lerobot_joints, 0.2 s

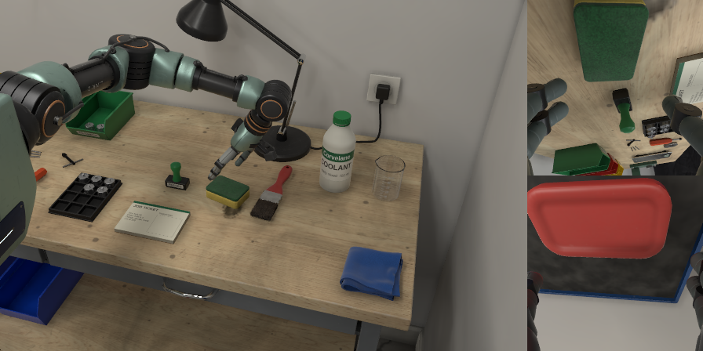R joints 46 -5 87 -14 -112 -95, 655 -237 203, 34 -15 -93, 2 99 -15, 126, tips 0 -75 146, 12 74 147, -12 74 147. L joints -12 80 84 78 -107 68, 273 615 93, -51 0 -86, -24 -96 14, 85, tips 0 51 145, 12 -50 146, -12 -50 147. Torso joints 783. Camera 639 -389 877, -21 77 -61, 96 27 1
{"right_j1.pos": 45.7, "right_j2.pos": -5.1, "right_j3.pos": 86.7, "right_j4.pos": -14.0, "right_j5.pos": -112.0, "right_j6.pos": -94.7, "right_grip.pos": 100, "right_thumb_x.pos": 0.0, "right_thumb_y.pos": -74.9, "right_thumb_z.pos": 145.6, "right_index_x.pos": 11.5, "right_index_y.pos": 73.6, "right_index_z.pos": 146.7, "right_middle_x.pos": -11.5, "right_middle_y.pos": 73.6, "right_middle_z.pos": 146.7, "left_j1.pos": -12.2, "left_j2.pos": 80.1, "left_j3.pos": 84.3, "left_j4.pos": 78.1, "left_j5.pos": -107.0, "left_j6.pos": 67.7, "left_grip.pos": 67, "left_thumb_x.pos": 0.0, "left_thumb_y.pos": 51.4, "left_thumb_z.pos": 145.3, "left_index_x.pos": 11.5, "left_index_y.pos": -50.0, "left_index_z.pos": 146.4, "left_middle_x.pos": -11.5, "left_middle_y.pos": -50.4, "left_middle_z.pos": 146.5, "t1.pos": 783.4}

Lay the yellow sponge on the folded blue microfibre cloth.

{"right_j1.pos": 45.7, "right_j2.pos": -5.1, "right_j3.pos": 86.8, "right_j4.pos": -14.0, "right_j5.pos": -112.0, "right_j6.pos": -94.7, "right_grip.pos": 100, "right_thumb_x.pos": 0.0, "right_thumb_y.pos": -74.9, "right_thumb_z.pos": 145.6, "right_index_x.pos": 11.5, "right_index_y.pos": 73.6, "right_index_z.pos": 146.8, "right_middle_x.pos": -11.5, "right_middle_y.pos": 73.6, "right_middle_z.pos": 146.8, "left_j1.pos": -13.0, "left_j2.pos": 78.0, "left_j3.pos": 86.9, "left_j4.pos": 73.1, "left_j5.pos": -105.1, "left_j6.pos": 70.9, "left_grip.pos": 67, "left_thumb_x.pos": 0.0, "left_thumb_y.pos": 51.6, "left_thumb_z.pos": 145.3, "left_index_x.pos": 11.5, "left_index_y.pos": -50.3, "left_index_z.pos": 146.4, "left_middle_x.pos": -11.5, "left_middle_y.pos": -51.0, "left_middle_z.pos": 146.2, "t1.pos": 783.3}
